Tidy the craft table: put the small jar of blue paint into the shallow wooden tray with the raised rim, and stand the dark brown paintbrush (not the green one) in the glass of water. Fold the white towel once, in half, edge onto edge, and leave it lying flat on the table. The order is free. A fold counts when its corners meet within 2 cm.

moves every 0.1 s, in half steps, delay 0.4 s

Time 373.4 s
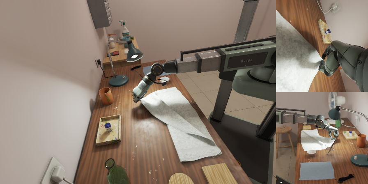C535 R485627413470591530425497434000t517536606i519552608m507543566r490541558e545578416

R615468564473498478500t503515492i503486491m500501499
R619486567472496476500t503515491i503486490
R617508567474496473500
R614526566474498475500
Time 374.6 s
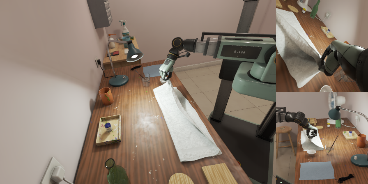C535 R536621439497600497421495439000t517537605i519552607m507545562r489543555e579574448

R518556515497508499500
R515548512500506500500t503514493i503487492
R508532506500506500500t502513494i502488493
Rt502508497i502492496r500501500
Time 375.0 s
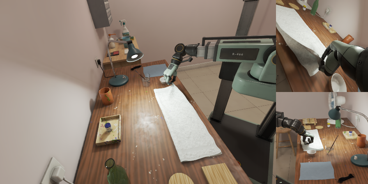C535 R541632443499600494418495443000t517537605i519552607m507545562r489543555e584583451

R502504499t502507497i502493496
Ri501493496
hold
hold
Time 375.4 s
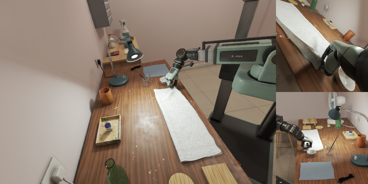C535 R544640445498600493416495446000t517537606i519552608m507545562r489543555e586588452

hold
hold
hold
Rt501506497i501495496m500500501r500499501
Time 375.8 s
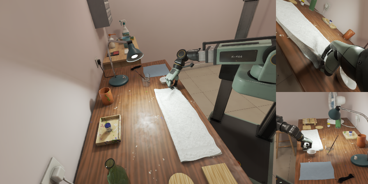C535 R544640445498600493416495446000t517537606i519552608m507545562r489544555e586588452

Rt501497500i500506499m500500503r501498504
Rt500487501i498518500m500499508r500499507
Rt500485500i498520500m499499509r500498509
Ri498515500m499499508
Rt500493500
Rm500500502
hold
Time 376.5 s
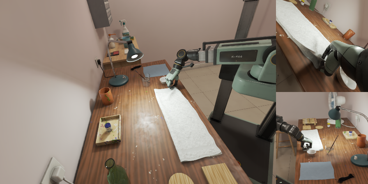C535 R544640445498600493416495446004t517533606i518560607m507544566r490542560e586588452

R504502501
R516504503
R528506507
R537506508
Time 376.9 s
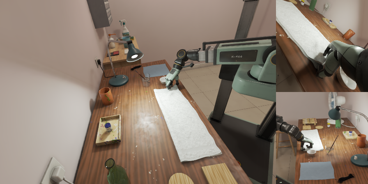C535 R544640445498600493416495446024t517520606i517574607m506543574r490540566e586588452

R539498510
R537488508
R527464505
R515436501
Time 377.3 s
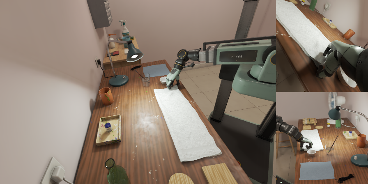C535 R547641446498600493416495446025t517519607i516575607m506544574r490540566e589588453

R504406501
R500386500
R499380498
R499382498
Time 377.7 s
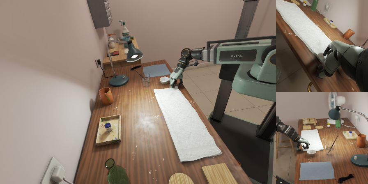C535 R552638447498600492416494446025t517519607i516575607m506544574r490540566e594585453

R499398498
R497420499
R497448499
hold
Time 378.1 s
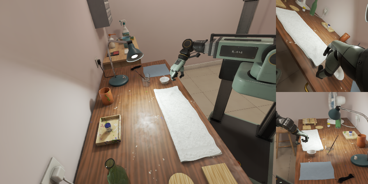C535 R553621447498600493416495446025t517519607i516575607m506544574r490540566e594571453

R499488498
R499496498
hold
hold
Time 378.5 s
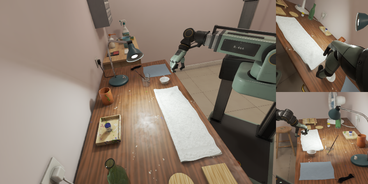C535 R553609447498600493416495446025t517519607i516575607m506544574r490540566e594563453

hold
hold
hold
hold
